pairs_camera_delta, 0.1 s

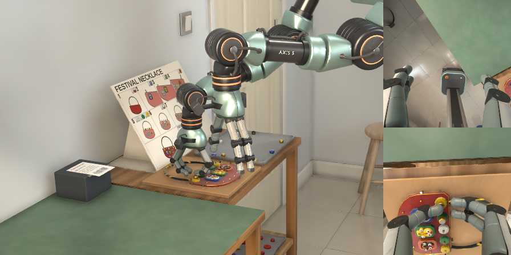R 2 138 1845, 1 95 30, -89 -13 44, 13, tips 0 -15 129, 12 14 131, -12 14 131. L 79 60 1362, 4 96 29, -41 -25 88, 126, tips 0 75 145, 12 -74 147, -12 -74 147. Base. Camera 699, -4 -96 -29

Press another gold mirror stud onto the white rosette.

R: position x=+2 y=-7 z=+1 rotation rx=+0.0 ry=-0.9 rz=-0.4 grip=+2 thumb thumb_x=+0 thumb_y=-1 thumb_z=+1 index index_x=+0 index_y=+1 index_z=+0 middle middle_x=+0 middle_y=+1 middle_z=+0 | L: position x=-1 y=+0 z=+0 | base forward=+0 left=+0 turn_left=+0.0
